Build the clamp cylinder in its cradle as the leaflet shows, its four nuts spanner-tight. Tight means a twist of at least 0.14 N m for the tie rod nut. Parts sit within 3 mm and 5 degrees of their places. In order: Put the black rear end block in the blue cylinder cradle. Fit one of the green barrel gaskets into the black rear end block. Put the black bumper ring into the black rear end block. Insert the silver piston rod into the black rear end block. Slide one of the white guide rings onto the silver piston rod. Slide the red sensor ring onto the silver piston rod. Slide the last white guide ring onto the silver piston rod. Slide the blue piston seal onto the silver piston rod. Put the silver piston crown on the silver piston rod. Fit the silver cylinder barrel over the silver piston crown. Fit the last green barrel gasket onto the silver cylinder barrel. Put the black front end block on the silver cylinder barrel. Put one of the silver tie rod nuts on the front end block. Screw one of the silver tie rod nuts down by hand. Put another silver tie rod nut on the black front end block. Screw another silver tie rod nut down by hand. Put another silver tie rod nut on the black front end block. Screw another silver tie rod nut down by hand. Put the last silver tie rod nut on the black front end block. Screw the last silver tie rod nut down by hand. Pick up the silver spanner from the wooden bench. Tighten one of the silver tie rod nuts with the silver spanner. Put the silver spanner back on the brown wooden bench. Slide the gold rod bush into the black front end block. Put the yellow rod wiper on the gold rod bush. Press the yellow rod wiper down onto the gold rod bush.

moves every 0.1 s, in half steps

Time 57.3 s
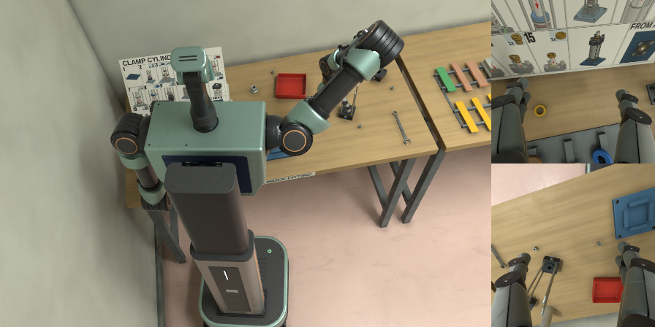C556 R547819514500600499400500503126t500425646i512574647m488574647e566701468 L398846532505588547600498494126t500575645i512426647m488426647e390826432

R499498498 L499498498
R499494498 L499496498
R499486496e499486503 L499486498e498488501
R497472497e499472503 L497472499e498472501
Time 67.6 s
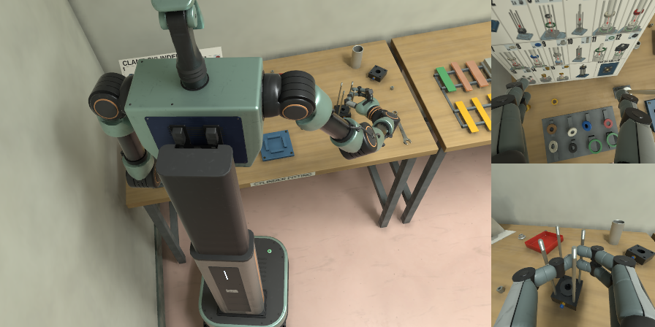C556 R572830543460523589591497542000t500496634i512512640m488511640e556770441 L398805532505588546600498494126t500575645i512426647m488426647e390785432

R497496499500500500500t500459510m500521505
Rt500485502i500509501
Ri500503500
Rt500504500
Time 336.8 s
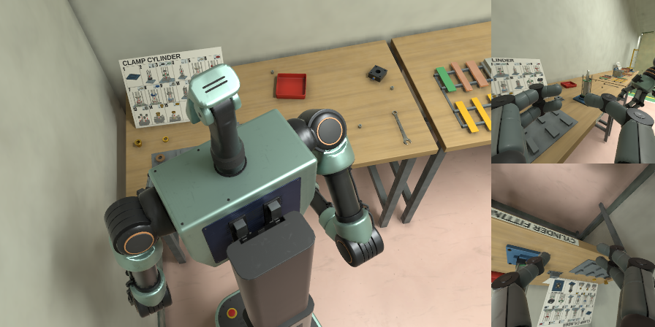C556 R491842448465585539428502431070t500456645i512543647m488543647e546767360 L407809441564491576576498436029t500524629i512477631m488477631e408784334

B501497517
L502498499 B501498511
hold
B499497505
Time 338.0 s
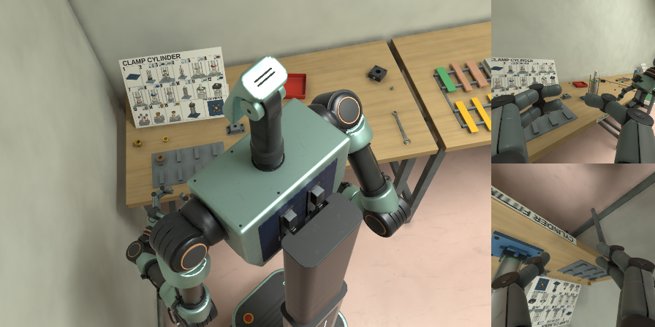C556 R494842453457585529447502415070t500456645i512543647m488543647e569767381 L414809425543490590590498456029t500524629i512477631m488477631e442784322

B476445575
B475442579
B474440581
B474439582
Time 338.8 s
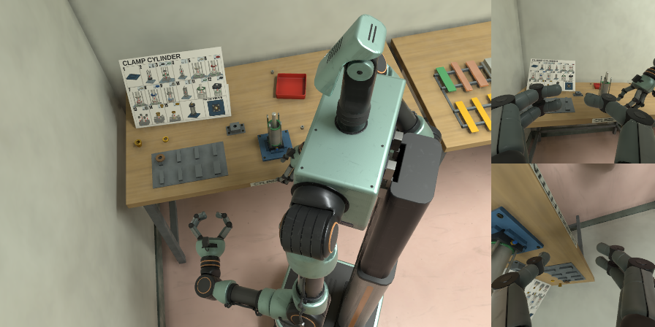C556 R502841466448585506492502400070t500456645i512543647m488543647e602767437 L445809404497490600600498503029t500524629i512477631m488477631e517784326

B475442578
B475444575
B477448571
B479454563
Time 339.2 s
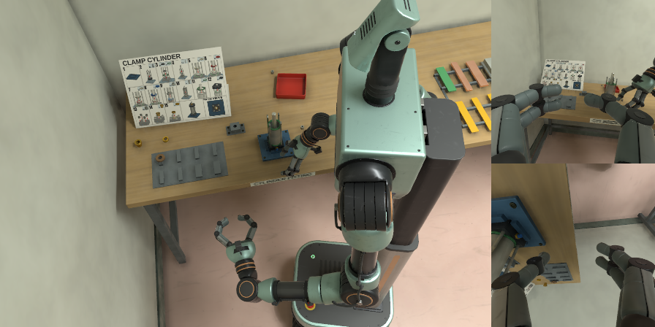C556 R505842473448585494515502401070t500456645i512543647m488543647e608767467 L462809401475491596597499525029t500524629i512477631m488477631e549784340

B481458557
B483464550
B486470543
B488476534
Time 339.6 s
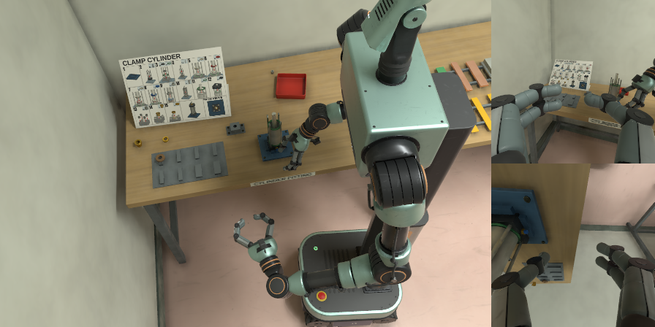C556 R505842478450585486530502404070t500456645i512543647m488543647e608767488 L473809400461491592592499539029t500524629i512477631m488477631e569784353

B491481525
B494488517
hold
hold
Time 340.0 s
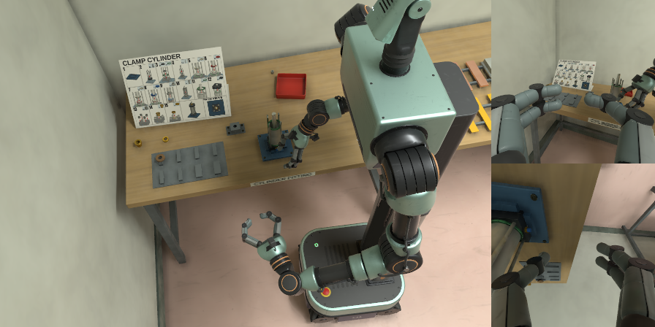C556 R504842480450585483535502406070t500456645i512543647m488543647e607767495 L477809401456491589590499544029t500524629i512477631m488477631e575784358

hold
hold
hold
hold
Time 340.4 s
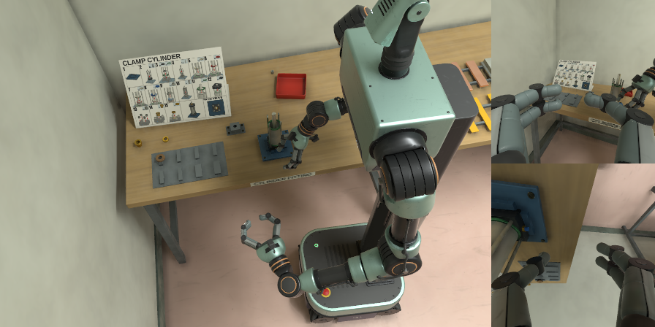C556 R504842479451585484535502406070t500456645i512543647m488543647e607767495 L477809400456490589590498544029t500524629i512477631m488477631e575784358

hold
B494502495
B483505487
B469510476
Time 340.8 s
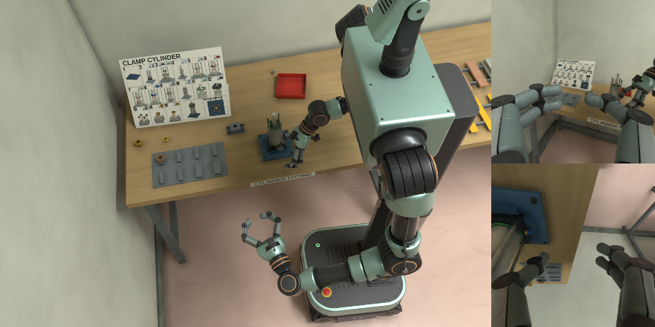C556 R507842480451586484533502406070t500456645i512543647m488543647e611767494 L478809401457491590590498543029t500524629i512477631m488477631e577784358

B457514467
B448517459
B441519454
B438521451
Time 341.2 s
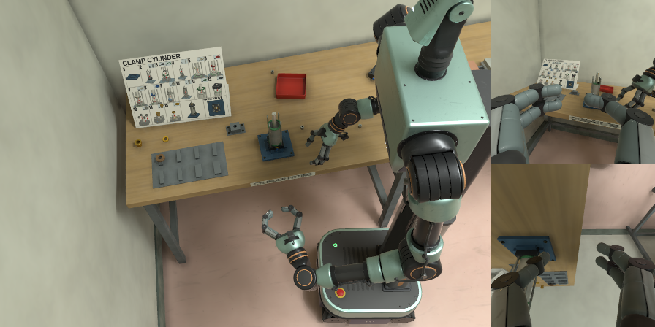C556 R530842483449585489524502403070t500456645i512543647m488543647e639766485 L495809407466491594594498534029t500524629i512477631m488477631e590784353

B440521452
B445520455
B449517459
B460513468
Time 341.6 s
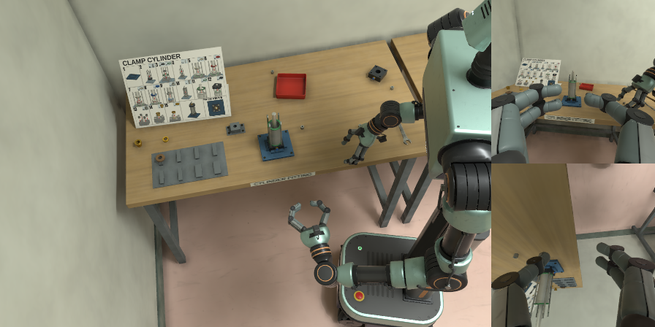C556 R566841481448585497509502400070t500456645i512543647m488543647e669767470 L520809411481490598598499519029t500524629i512477631m488477631e603784346

B471509477
B484505487
hold
hold
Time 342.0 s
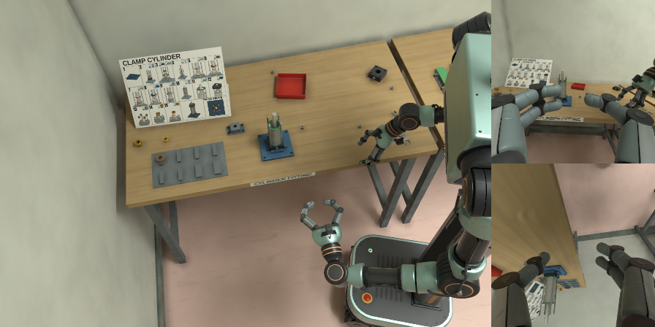C556 R577841480447585500505502400070t500456645i512543647m488543647e679767464 L527808412485490598599499515029t500524629i512477631m488477631e607784343

hold
hold
hold
hold
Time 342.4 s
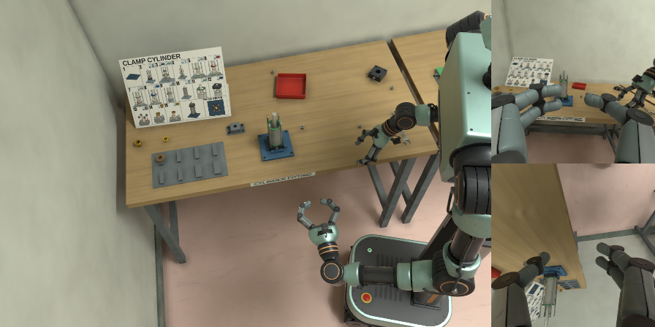C556 R576842480448585499505502400070t500456645i512543647m488543647e679767464 L526809413485491598599498515029t500524629i512477631m488477631e607784343

R504498505500504500500t500495500i500505500m500505500
R499500515497508499500
R498502524495512498500
R498502530495518498500
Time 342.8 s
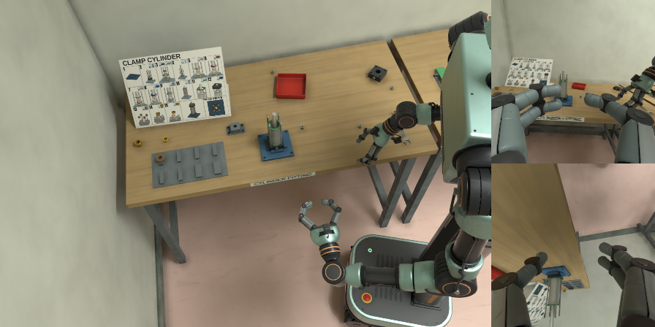C556 R576842483449586501500500400078t500452645i512547647m488547647e679767467 L526809412485491598599498515029t500524629i512477631m488477631e607784343

R501502538495522498500
R504502543492526496500m500501500
R503504550492530496500
R500504555492532496500
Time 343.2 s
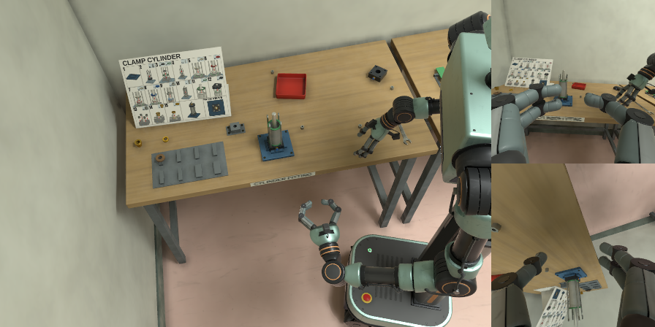C556 R576843491451587505481496402080t500451645i512547647m488548647e679768477 L526809413485491598599498515029t500524629i512477631m488477631e607784343

R499504558492534494500
R499504553490532495500
R501502552490532495500
R503500552492532494500
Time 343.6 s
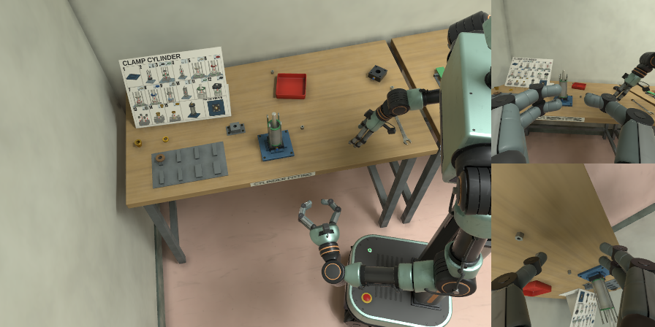C556 R577844503456589510459490410080t500451645i512547647m488548647e677768491 L526809413485491598599498515029t500524629i512477631m488477631e607784343

R502500554492534496500
R499502553492534496500
R499502553492534494500
R502502554492534494500
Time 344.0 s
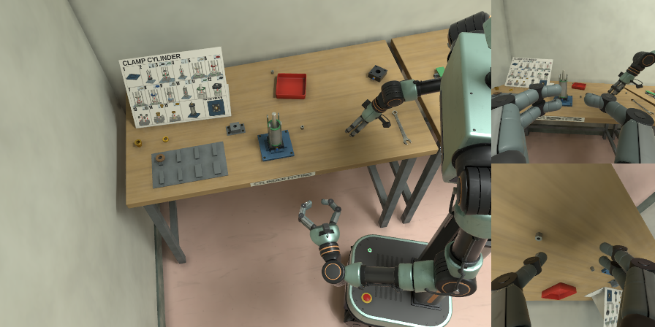C556 R577844514462591515437487423080t500451645i512547647m488548647e673766503 L526809413485491598599498515029t500524629i512477631m488477631e607784343

R502502554490532497500
R504502554490532497500
R502500554492532494500
R505500556492532494500
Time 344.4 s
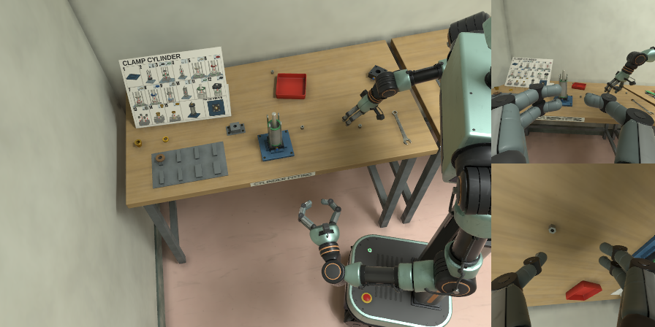C556 R577845526469594516420484442080t500451645i512547647m488548647e669763514 L526809413485491598599498515029t500524629i512477631m488477631e607784343

R503500556492532494500
R503502556492532494500
R505502556492532496500
R510500558490534497500
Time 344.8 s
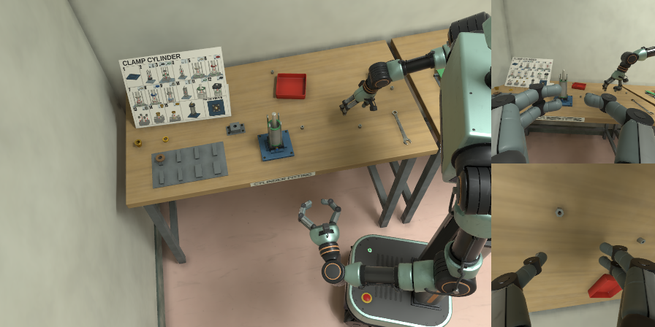C556 R578845537476596517409484462080t500451645i512547647m488548647e664759523 L526809413485491598599498515029t500524629i512477631m488477631e607784343

R514500559490534495500
R518500557492532494500
R523500560492532496500
R530502562492532496500
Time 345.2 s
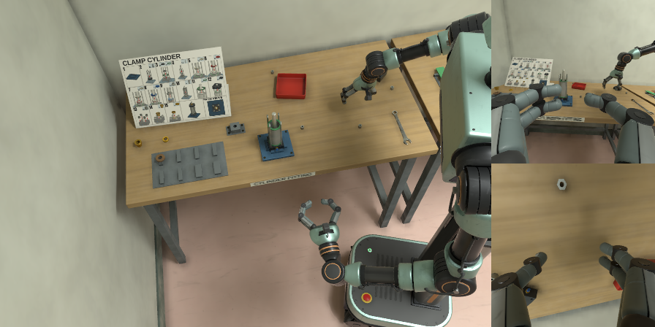C556 R581846550483597515402485487080t500451645i512547647m488548647e660753532 L526809413485491598599498515029t500524629i512477631m488477631e607784343

R535502564492532494500
R539500563490532495500
R543502563490532497500
R548504566492532496500
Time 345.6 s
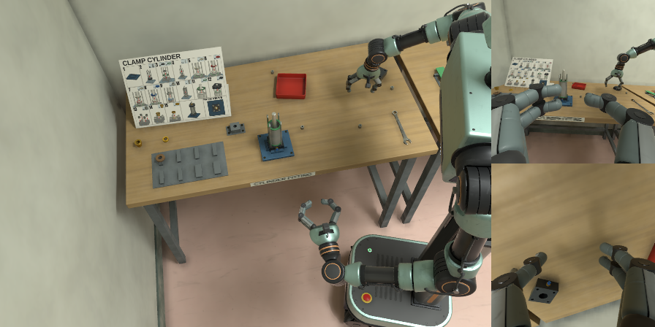C556 R588846562489599512401488509080t500451645i512547647m488548647e658745539 L526809413485491598599498515029t500524629i512477631m488477631e607784343

R548502564492530496500
R550500565492532494500
R549500561492532494500
R548500558492530496500
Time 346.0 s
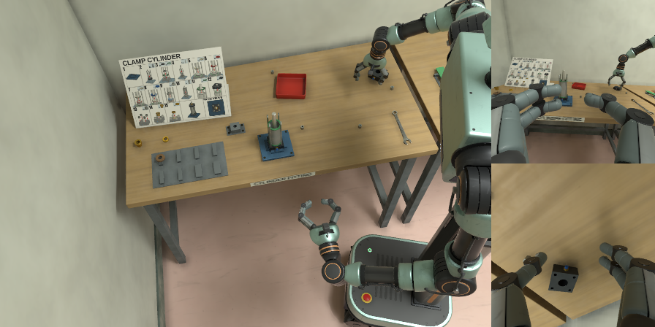C556 R599847577495600507407493535080t500451645i512547647m488548647e656741542 L526809413485491598599498515029t500524629i512477631m488477631e607784343

R545500556492528496500
R542498553494526496500
R537498546495522498500
R536498542495520498500
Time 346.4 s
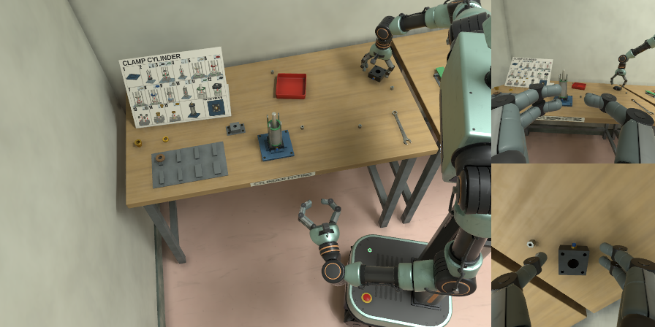C556 R607848589498600502415498552080t500451645i512547647m488548647e653742543 L526809413485491598599498515029t500524629i512477631m488477631e607784343

R528502531497516497500
R520506521497512497500
R510510509
R503512503
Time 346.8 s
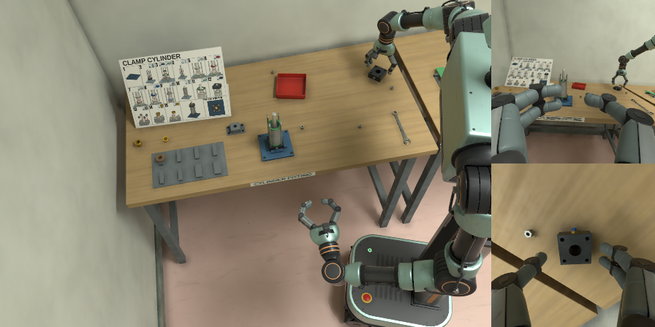C556 R612849594500600499420501560080t500451645i512547647m488548647e649746542 L526809413485491598599498515029t500524629i512477631m488477631e607784343

R501508497
R501502497
hold
hold
hold
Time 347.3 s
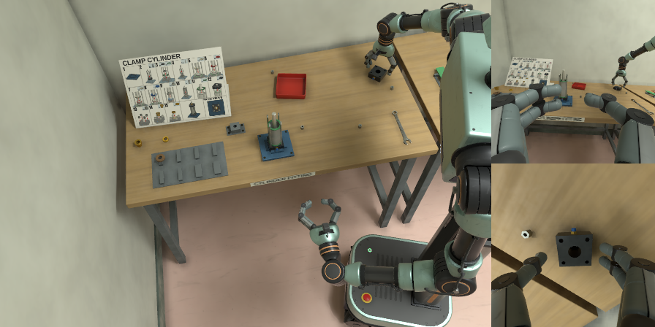C556 R612851594500600499420501560080t500451645i512547647m488548647e648748541 L526809413485491598599498515029t500524629i512477631m488477631e607784343

hold
hold
L501498497
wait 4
R501496496
hold
hold
hold
R501498497
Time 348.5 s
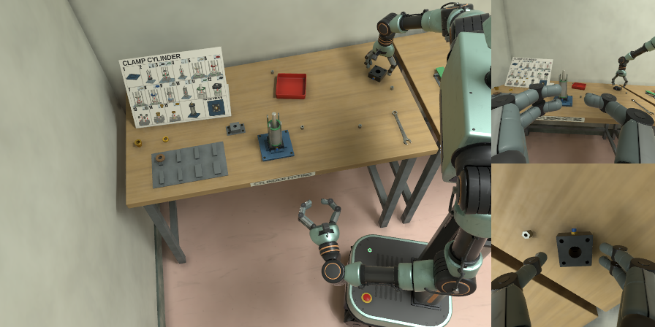C556 R611851594500600499420501560080t500451645i512547647m488548647e649748541 L526809413485491598599498515029t500524629i512477631m488477631e607784343

R499502498
R500506500500502500500t500501500i500499500m500499500
R502508499
R501508497
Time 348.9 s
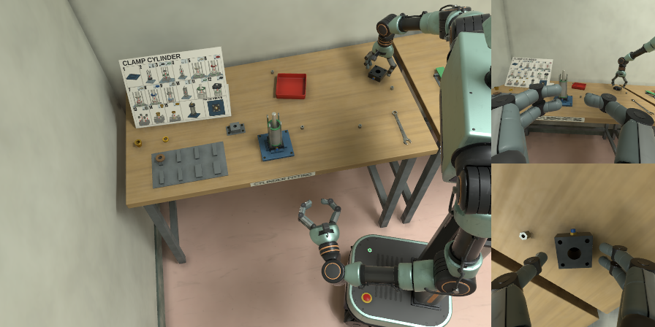C556 R611852594500600499420501560079t500452645i512547647m488547647e647749540 L526809413485491598599498515029t500524629i512477631m488477631e607784343

R504508499t500504500i500497500m500497500
R502508499501500502500t500501500i500499500m500499500
R501510497t500504500i500497500m500497500
R501510496t500499500i500499500m500499500
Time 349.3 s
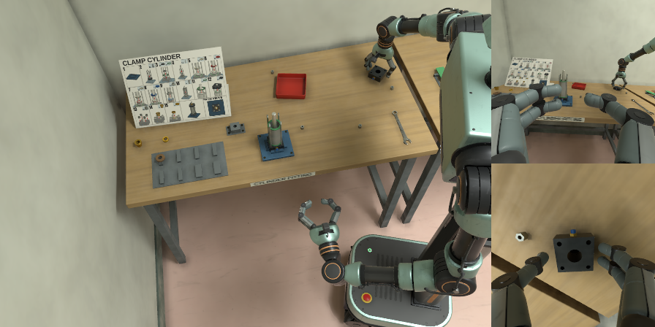C556 R611855594499600499420500560074t500454645i512545647m488545647e645752539 L526809413485491598599498515029t500524629i512477631m488477631e607784343

R501508496t500503500i500497500m500497500
R501508497t500501500i500499500m500499500
R503508497t500501500
R504504499
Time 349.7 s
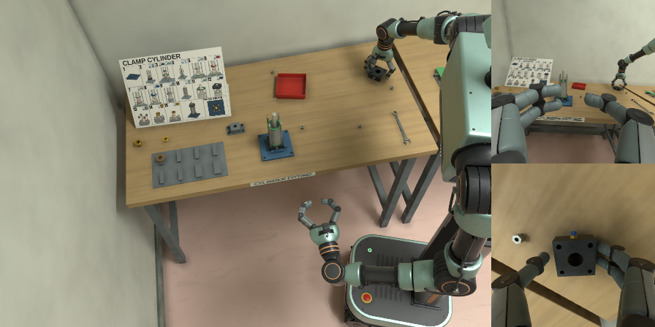C556 R612857594499600499420500560072t500455645i512544647m488544647e644754538 L526809413485491598599498515029t500524629i512477631m488477631e607784343

R502500499
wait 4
Rt500501500i500499500m500499500
hold
R500498500
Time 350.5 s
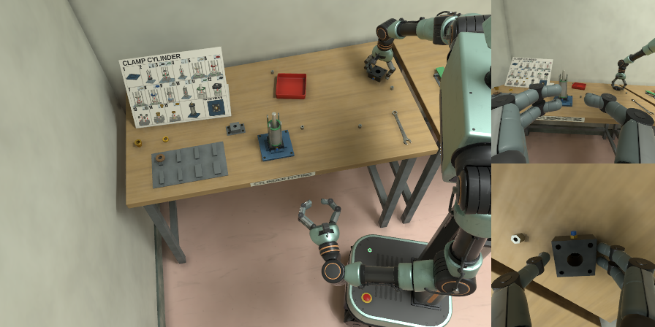C556 R612857594499600499420500560071t500456645i512543647m488544647e643754538 L526809413485491598599498515029t500524629i512477631m488477631e607784343

Rt500505500i500496500m500496500
R498498501t500501500i500499500m500499500
Rt500505500i500496500m500496500
Rt500499500i500499500m500499500
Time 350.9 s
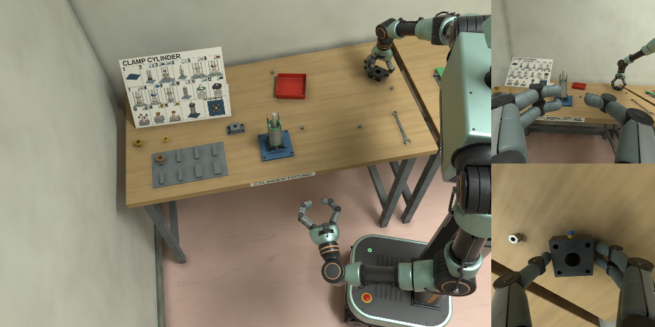C556 R611857595499600499420500560064t500459646i512540647m488541647e642754538 L526809413485491598599498515029t500524629i512477631m488477631e607784343

R503498497
Rt500506500i500494500m500494500
Rt500512500i500488500m500488500
Rt500512500m500488500
Rt500501500i500499500m500499500
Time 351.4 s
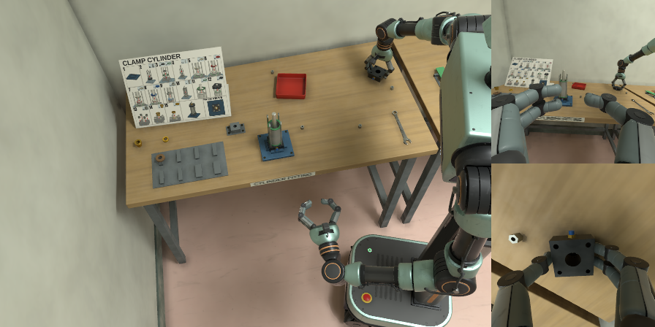C556 R611858595500600499420500560057t500463646i512537647m488537647e642754538 L526809413485491598599498515029t500524629i512477631m488477631e607784343

Rt500505499i500497499m500497499
Rt500507498i500496499m500496499
Ri500495499m500495499
Rt500508498i500492499m500493499
hold
Rt500508499
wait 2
Rt500511499i500491499m500491499
Rt500518496i500486497m500486497
R502488499t500523494i500482496m500482496
R502478499
R500462500t500523494i500481496m500481496
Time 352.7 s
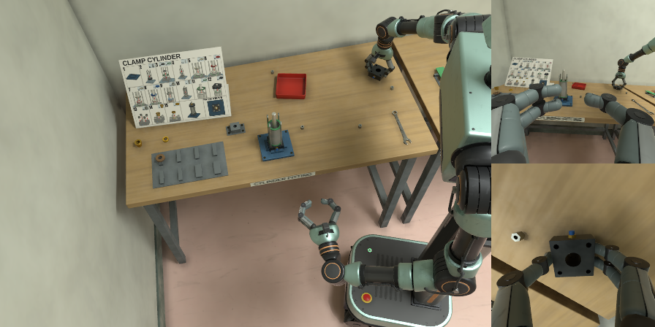C556 R611855595500600499420500560055t500464645i512536646m488536646e643753539 L526809413485491598599498515029t500524629i512477631m488477631e607784343

R497454497
R482452485501498502500
R467460471500494500500
R453472461500490500500
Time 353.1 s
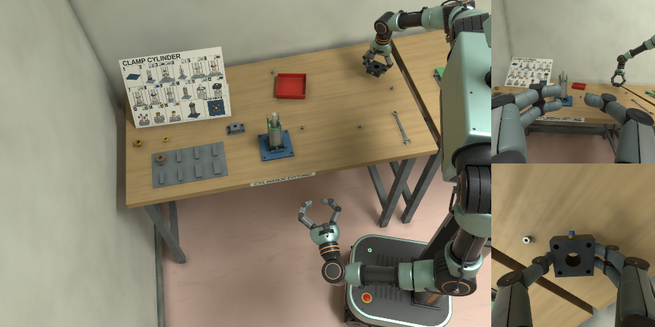C556 R606847591500600499419500558054t500464645i512535646m488536646e650745542 L526809413485491598599498515029t500524629i512477631m488477631e607784343

R443482458500490500500
R439486460500490500500
R439486458498490501500
R440486455498490501500
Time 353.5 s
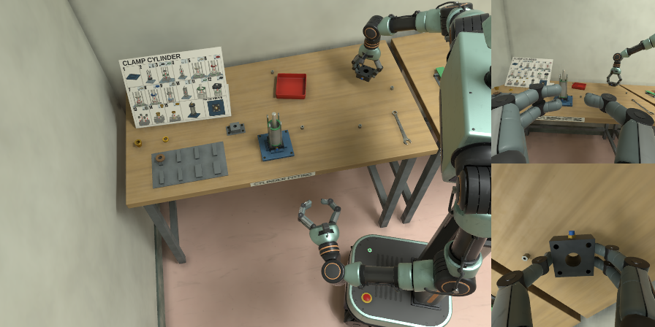C556 R593845583500600499415500552054t500464645i512535646m488536646e648747541 L526809413485491598599498515029t500524629i512477631m488477631e607784343

R442488457501490502500
R441486457501488502500
R442484461500488500500
R437482460500490500500
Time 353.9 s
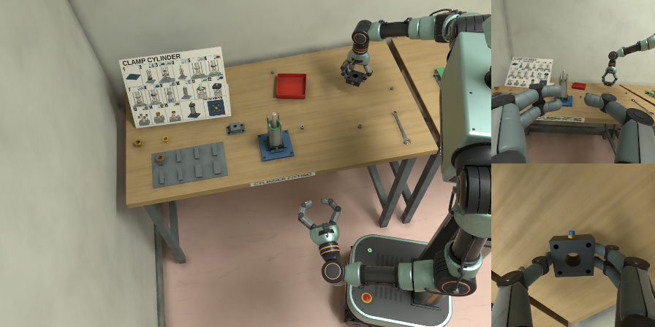C556 R581842575499600499411500545054t500464645i512535646m488536646e644752539 L526809413485491598599498515029t500524629i512477631m488477631e607784343

R437482460500490500500
R441480459500490500500
R441478459500488500500
R443476458500488500500
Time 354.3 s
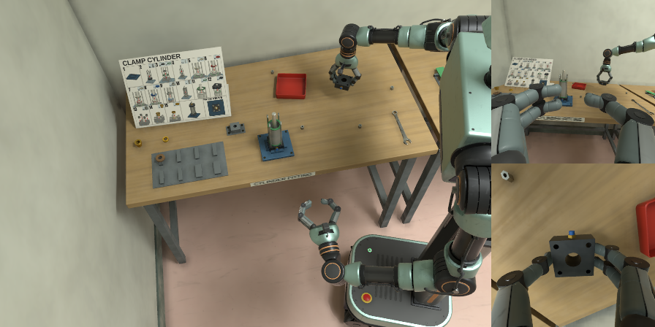C556 R569840568500600499408500539054t500464645i512535646m488536646e638759535 L526809413485491598599498515029t500524629i512477631m488477631e607784343

R441472459501488502500
R444472460500490500500
R441470459500490500500
R446468460500490500500
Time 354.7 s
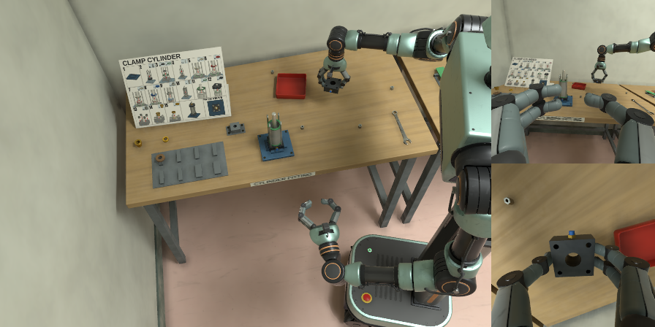C556 R557834560500600499405500531054t500464645i512535646m488536646e629764531 L526809413485491598599498515029t500524629i512477631m488477631e607784343

R448466461500488500500
R450464465500488500500
R450464467501490502500
R450464467501490502500
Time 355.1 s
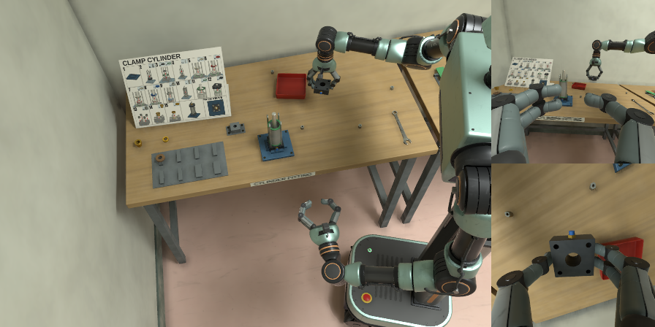C556 R544827552499600499403500522054t500464645i512535646m488536646e620767526 L526809413485491598599498515029t500524629i512477631m488477631e607784343

R450462465500488500500
R446460466500488500500
R444460467500488500500
R448464465500490500500
